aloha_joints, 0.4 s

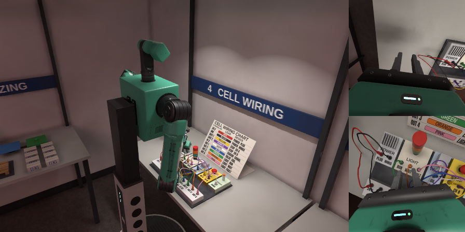R joints -12 3 -47 118 -14 -79 12, 342 51 155, 42 25 -87, 53 -85 2, 27. L joints 75 75 -110 109 73 -58 39, 442 450 192, 0 0 -100, 0 -100 0, 27. Torso joints 879. Base. Camera -509 -1103 1089, 50 76 -42, 83 -55 -1
[1.300, 1.305, -1.923, 1.895, 1.271, -1.021, 0.689, 0.24, -0.208, 0.058, -0.825, 2.060, -0.244, -1.374, 0.209, 0.24, 0.879, 0.000, 0.000, 0.000]

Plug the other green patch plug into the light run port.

[1.300, 1.305, -1.923, 1.894, 1.271, -1.020, 0.689, 0.24, -0.098, 0.251, -0.683, 2.282, 0.049, -1.648, -0.027, 0.24, 0.879, 0.000, 0.000, 0.000]
